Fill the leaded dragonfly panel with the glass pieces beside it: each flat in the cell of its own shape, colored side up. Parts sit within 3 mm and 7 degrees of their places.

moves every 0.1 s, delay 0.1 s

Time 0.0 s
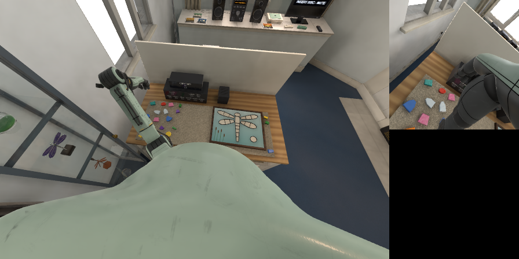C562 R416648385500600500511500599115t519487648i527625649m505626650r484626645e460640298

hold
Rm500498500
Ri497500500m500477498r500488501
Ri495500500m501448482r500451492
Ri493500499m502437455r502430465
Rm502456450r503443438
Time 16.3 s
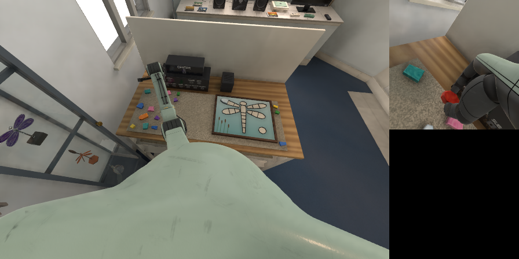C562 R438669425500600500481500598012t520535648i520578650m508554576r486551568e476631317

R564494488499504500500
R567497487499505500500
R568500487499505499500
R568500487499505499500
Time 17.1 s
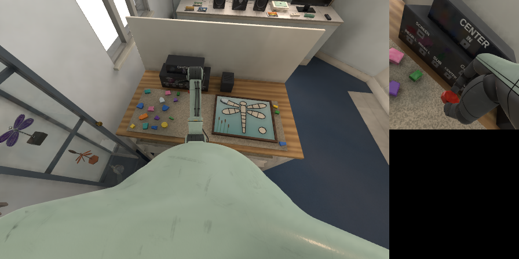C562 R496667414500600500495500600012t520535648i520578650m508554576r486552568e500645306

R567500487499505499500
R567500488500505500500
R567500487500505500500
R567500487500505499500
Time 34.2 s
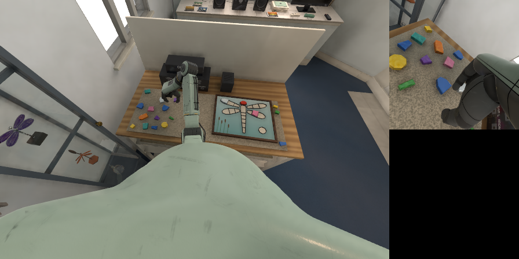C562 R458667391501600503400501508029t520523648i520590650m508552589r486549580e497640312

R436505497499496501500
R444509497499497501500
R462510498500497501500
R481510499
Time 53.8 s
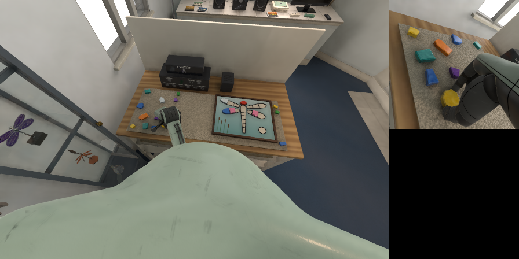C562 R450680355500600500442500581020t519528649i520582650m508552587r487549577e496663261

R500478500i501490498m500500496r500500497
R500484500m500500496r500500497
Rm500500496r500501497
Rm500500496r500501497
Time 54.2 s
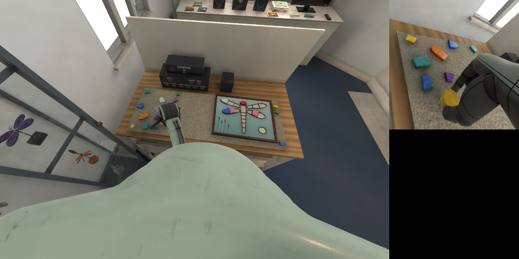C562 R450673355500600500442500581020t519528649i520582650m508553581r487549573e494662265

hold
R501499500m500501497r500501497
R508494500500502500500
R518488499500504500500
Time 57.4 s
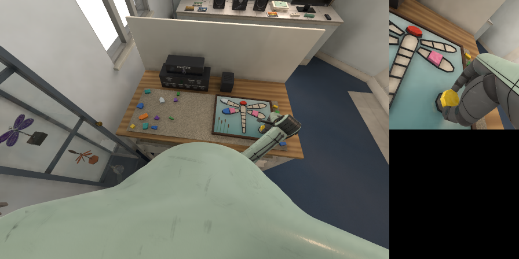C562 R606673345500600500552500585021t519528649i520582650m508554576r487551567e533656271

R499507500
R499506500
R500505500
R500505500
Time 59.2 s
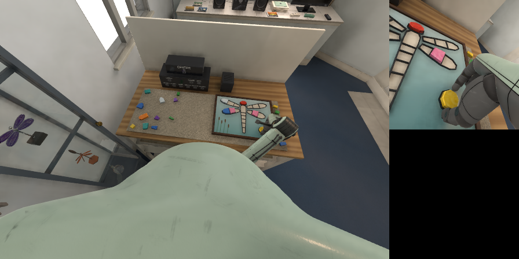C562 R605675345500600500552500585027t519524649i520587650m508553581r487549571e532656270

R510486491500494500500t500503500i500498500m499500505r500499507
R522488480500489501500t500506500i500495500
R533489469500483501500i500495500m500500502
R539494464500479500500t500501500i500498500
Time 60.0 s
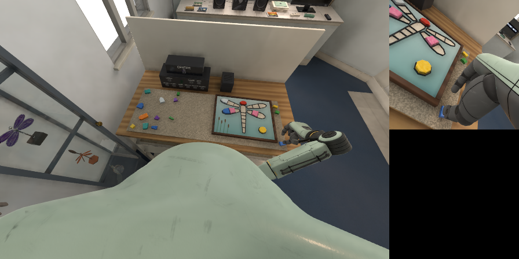C562 R626668326500600501516499599018t520530648i520582650m508552589r487548579e555646266

R511509490499494500500t500501500i500499500m500500501r500500499
R504506497
Rr500500501
hold
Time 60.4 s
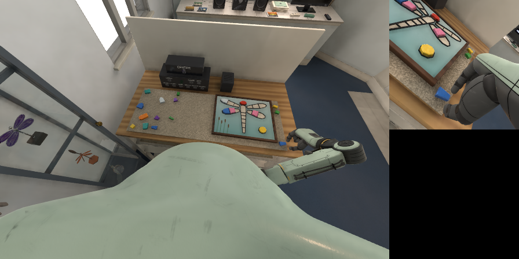C562 R634672318500600500500500600015t519532648i520580650m508552589r487548579e562642264

hold
R496502506
R493505511500499500500
R492510511
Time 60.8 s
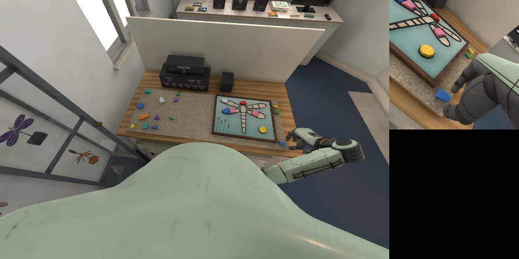C562 R634672319500600500501500600016t519532649i520581650m508553590r487548579e561642265

R494513509
R497514505
R499513501t500502500i500498500
R500510500t500506500i500495500
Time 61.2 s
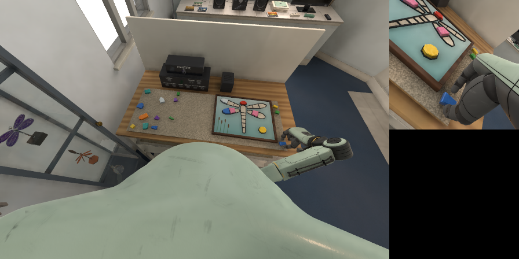C562 R631678323500600500500500600016t519532649i520581650m508553590r487548579e559644266

R500506500t500509500i501492500
Rt500505500i501495500
Rt500504500i501494500
Rt500502499i500495499
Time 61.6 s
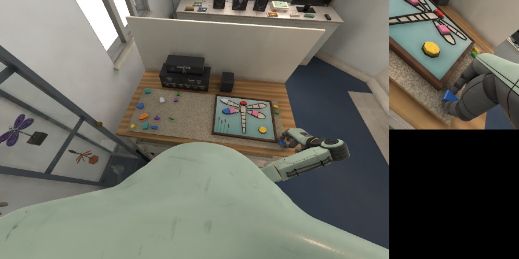C562 R632680323500600500500500600007t519538649i521576651m508553590r487548579e558644266

Rt501506498i501492497m500500498r500500498
R500498499t501509497i502488496m500499496r500500496
R500492499t501510497
R500483500t501507498i501494498m500500496r500500496
R500478500t500504499i500497499m500500496r500500497
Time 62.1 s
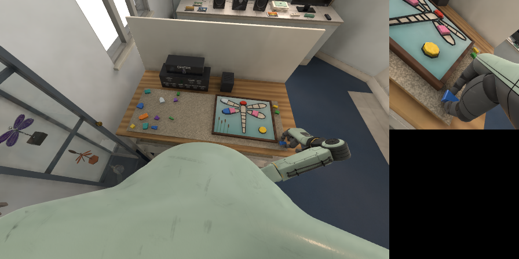C562 R631679323500600500500500600006t520538648i521574650m508552587r487548576e558644266

R500484500m500500496r500500497
Rm500500496r500501498
Rt501504499m500501498
hold
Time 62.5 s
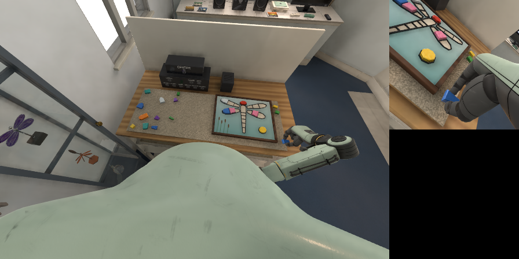C562 R631673323500600500500500600006t519538648i521575650m508552581r487549572e560643266

R499499501
R495494506500501500500
R488489514500502500500
R476488528500505500500
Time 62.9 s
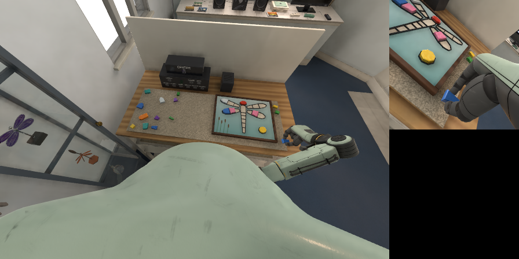C562 R630672324500600500500500600007t520538648i521575650m508553581r487549572e559643267

R465490542500507500500
R459494549500508500500t501505499i501495499r500501500
R457497551500509500500t501506499i501494499m500500499r500501499
R457499551500509500500t501507498i501493498m500500497r500501498
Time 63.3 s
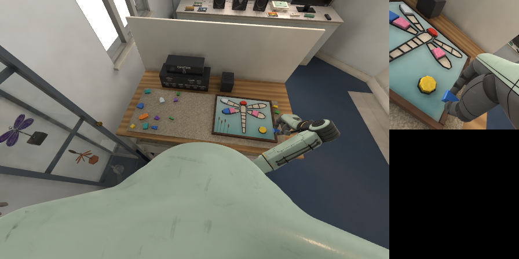C562 R617667341500600500510500599007t520538648i521575650m508553581r487550572e551647273

R457500551500508500500t501508498i501491498r500501497
R457500551501508500500t501509497m500501497
R457500551501509500500t501510497i501490497r500501498
R457501551501509500500
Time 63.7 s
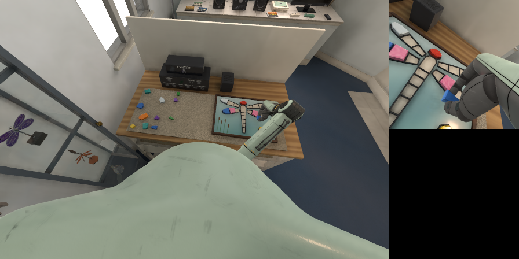C562 R598667363500600499524501597006t520539648i521574650m508553577r487551569e539650282

R457502550501508500500m500500499
R460505547501508500500
R465509542500507500500
R476511529500504499500
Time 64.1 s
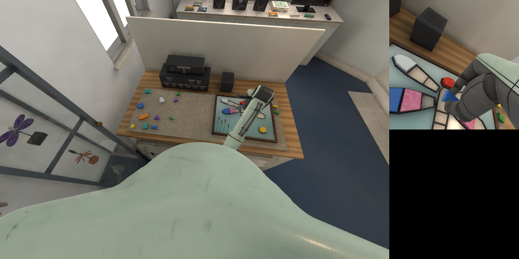C562 R579669385499600500536501593006t520539648i521574650m508554576r487552568e530649291

R488511515501502499500
R496507504
R500502500t500508498i501492498
Rt500505499i500495499
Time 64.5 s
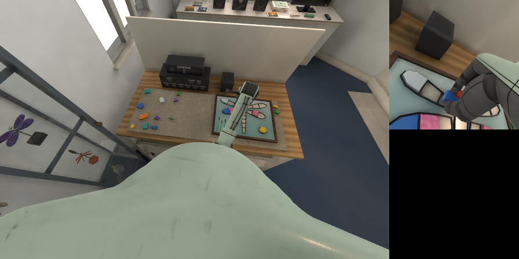C562 R572673394500600499541500591006t520539648i521574650m508554576r487552568e526648294

Rt500504499i500496499m500499502r500499501
R500501500m500499503r500499502
R500504499t501504499m500499503r500499503
R500507499m500500503
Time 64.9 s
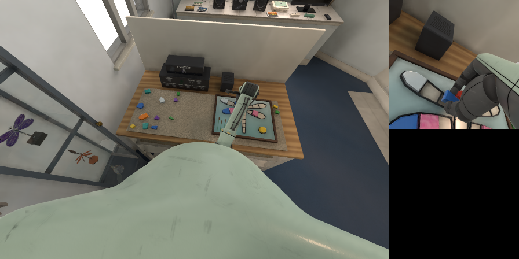C562 R572673394500600500540500591006t519539648i521575650m508553578r487551569e526648294

R500507499
R500506500
R500506500
R500505500
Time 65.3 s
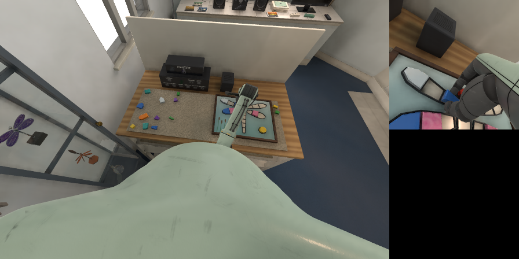C562 R572676393500600500540500591006t520538648i521575650m508553580r487551571e526649293

R500503500
R500502500t500503499i500496499r500500501
R500501500t500501500i500499500r500500501
R500500500t500499500i500501500r500500499
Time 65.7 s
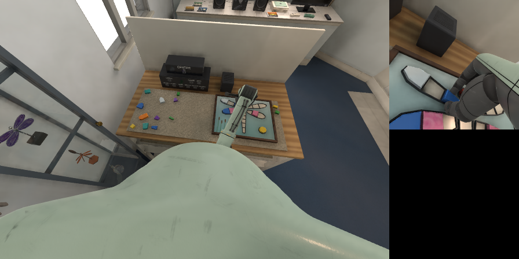C562 R572677394500600500540500591007t520538648i521575650m508553580r487551571e526649293

Rr500500499
Rt500499500i500501500
Rt500499500i500501500
Rt500498500i499503500
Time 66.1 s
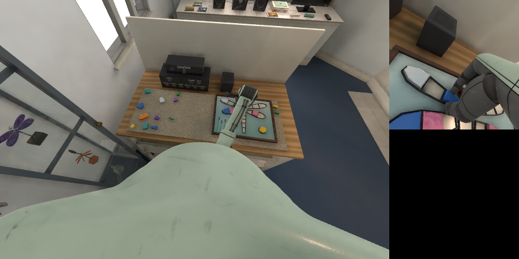C562 R572677394500600500540500591009t519537648i521577650m508553580r487551571e526649293

R500499500
R500491500i499503500
R499483500i500501500m500500502r500499502
R492482500500501500500t500499500m500499504r500499505
R481485502500504500500t500497500m500498505r500499506
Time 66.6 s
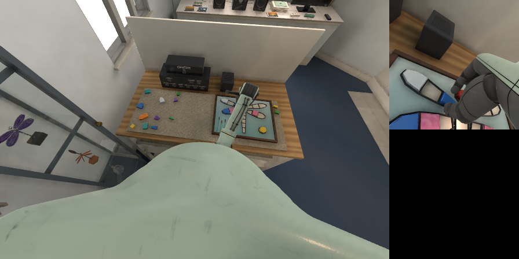C562 R571672394500600500541500591012t519535648i520580650m508553582r487550572e526649294

R461488504500509500500t500494501i499503500m500499504r500499506
R443490505499513500500t500495500m500500503
R433493506499515500500m500500503
R430497506500516500500m500500503r500500501
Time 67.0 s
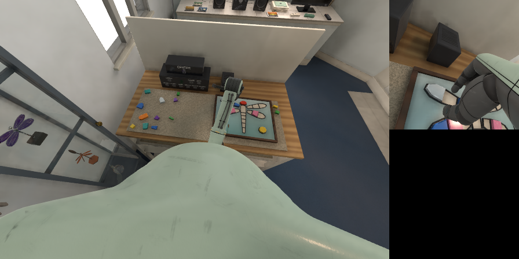C562 R552667395500600500554500584018t519530649i520582650m508552587r487549579e518650295

R430500507500516500500m500501502
R430500507499516500500
R430500507499516501500
R430499507499516501500
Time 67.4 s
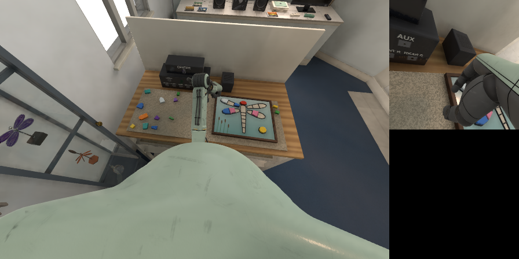C562 R525667398501600500571499570019t519529648i520583650m508552589r487549579e503651297

R430500506499516500500
R430499506500516500500
R430500506500516501500
R431501507500515501500
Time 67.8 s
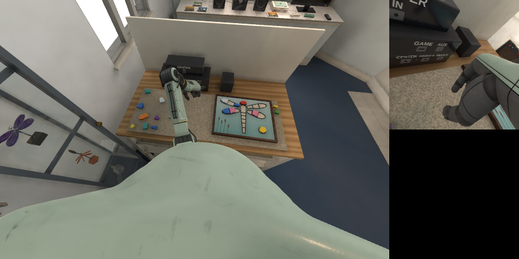C562 R490667400500600501588499547019t519529648i520583650m508552589r487549579e487645304

R437505506499514500500
R444508505499512500500
R462510504500508501500
R480510502500505501500
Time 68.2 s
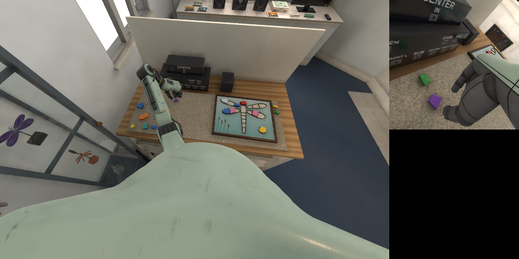C562 R464669403501600500596499528019t519529648i520583650m508552589r487549579e471633313

R493507500
hold
hold
hold
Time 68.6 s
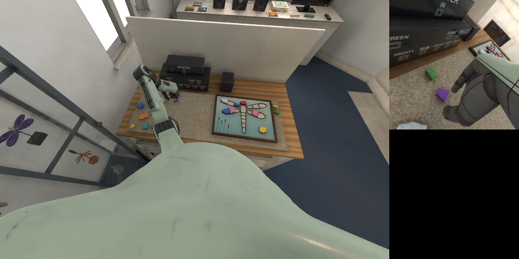C562 R460672403501600500597500525019t519529648i520583650m508552589r487549579e468630315

R505503506
R509506510500498500500
R510509510
R508513508501499501500
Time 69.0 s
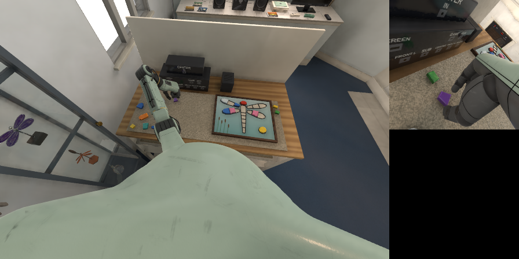C562 R462674406500600499596500527019t519529648i520583650m508552589r487549579e469629316

R504513504
R501513501t500501501i500497500
R500510500t500504501i501493500
R500506500t500508500
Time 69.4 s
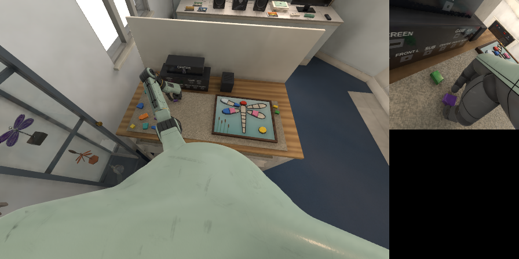C562 R464679407500600500596500527018t519530649i520581650m508552589r487549579e470630316

Ri501493500
R500502499t500506500i501493500
Rt501500500i500496499
R499502500t501504499i501493498
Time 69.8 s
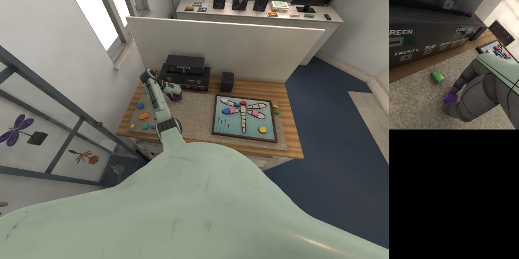C562 R464680408500600501596500527010t519536649i521577651m508552589r487549579e470630316

R499498500t501508497i502490497m500500497r500500497
R499492499t501511497i502488497m500499496
R500483500t500509497i501491497m500500496r500500496
R500478500t500506499i500494499m500500496r500500497
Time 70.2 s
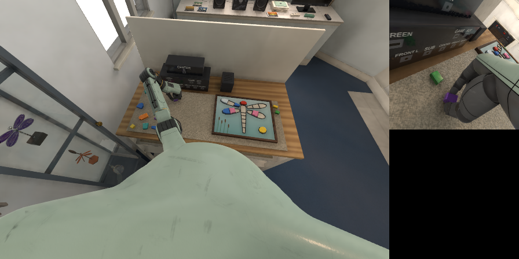C562 R464679407500600500596500527008t520536649i521575651m508552587r487549577e470630316

R500485500t500504499i500496499m500500496r500500497
Rt501505499m500500496r500501497
R500500500
hold
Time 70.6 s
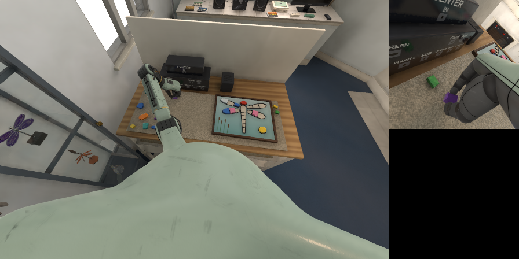C562 R464673407500600500596500527009t519536649i521575651m509552581r487549573e470629317

R501498500
R507494498500498499500
R517489496500497500500
R533489493499494500500
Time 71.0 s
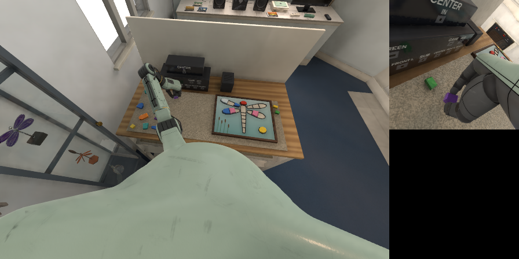C562 R466671407500600500596500529009t519536649i521575651m509552581r487550572e471630316

R547490490500491500500t501507498i501493498
R556494488500490500500m500501499r500501498
R560497487500489500500t500509498i501492498m500501497r500501497
R562500486500489500500t501510498i502491498
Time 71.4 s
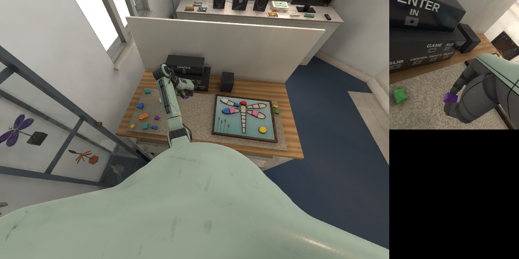C562 R487667402500600500591500542009t520536648i521575650m509553580r487550571e481640310

R563500486500489499500i502490497m500501497r500501498
R562500486500489499500
R562500486500489500500r500501499
R562500486500489500500t501510497i501490497
